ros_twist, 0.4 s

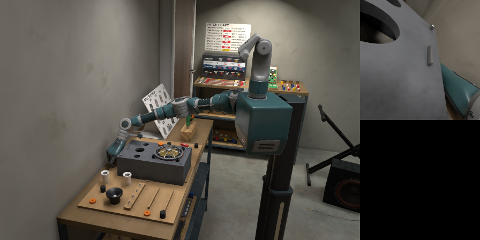R 670 -301 9, 4 -3 -100, 54 84 0, 24, tips 16 20 106, 16 74 107, 7 44 74, -10 40 66, -21 40 59. Base. Camera 469 1100 836, -9 -92 -37, -100 8 2

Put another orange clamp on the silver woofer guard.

twist: {linear: {x: 0.000, y: 0.000, z: 0.000}, angular: {x: 0.00, y: 0.00, z: 0.00}}
gripper: {position: 0.017}
thumb: {thumb_x: 0.003, thumb_y: 0.010, thumb_z: 0.000}
index: {index_x: 0.003, index_y: -0.010, index_z: 0.000}
middle: {middle_x: 0.000, middle_y: 0.000, middle_z: 0.000}
ring: {ring_x: 0.000, ring_y: 0.000, ring_z: 0.000}
little: {little_x: 0.000, little_y: 0.000, little_z: 0.000}
cmd_vel: {linear: {x: 0.000, y: 0.000}, angular: {z: 0.000}}
